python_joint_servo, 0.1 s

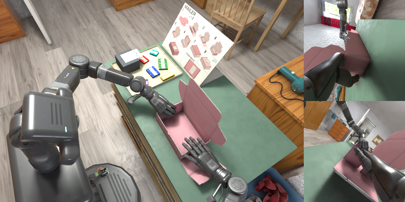R joints 75 43 -74 71 141 -68 -92, 536 -137 -4, -4 49 -87, -11 86 49, 29, tips 56 104 74, 27 142 98, 4 153 103, -18 145 98, -40 126 82. L joints 75 56 -78 104 106 -24 -80, 559 122 26, 61 -27 -75, 11 96 -26, 15, tips 15 -32 123, 20 -61 124, 4 -64 124, -13 -64 121, -27 -63 109. Torso joints 154. Base. Camera 241 -258 876, 27 48 -84, 87 -49 0
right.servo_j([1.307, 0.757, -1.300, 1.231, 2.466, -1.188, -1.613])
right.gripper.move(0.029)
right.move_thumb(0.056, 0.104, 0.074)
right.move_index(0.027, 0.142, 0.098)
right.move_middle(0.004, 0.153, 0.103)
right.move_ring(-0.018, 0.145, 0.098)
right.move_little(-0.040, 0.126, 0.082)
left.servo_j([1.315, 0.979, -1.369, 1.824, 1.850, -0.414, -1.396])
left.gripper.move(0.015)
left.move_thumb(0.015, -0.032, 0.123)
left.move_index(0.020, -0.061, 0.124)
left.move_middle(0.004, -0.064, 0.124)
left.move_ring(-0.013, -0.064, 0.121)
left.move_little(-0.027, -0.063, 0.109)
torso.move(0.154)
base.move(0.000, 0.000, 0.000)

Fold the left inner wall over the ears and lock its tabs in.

right.servo_j([1.306, 0.752, -1.316, 1.227, 2.446, -1.183, -1.602])
right.gripper.move(0.026)
right.move_index(0.028, 0.138, 0.103)
right.move_middle(0.004, 0.153, 0.102)
right.move_ring(-0.017, 0.144, 0.097)
right.move_little(-0.040, 0.120, 0.088)
left.servo_j([1.280, 0.980, -1.332, 1.816, 1.900, -0.406, -1.460])
left.gripper.move(0.000)
left.move_thumb(0.019, -0.066, 0.107)
left.move_index(0.020, -0.046, 0.119)
left.move_middle(0.005, -0.056, 0.121)
left.move_ring(-0.012, -0.060, 0.120)
left.move_little(-0.028, -0.062, 0.109)
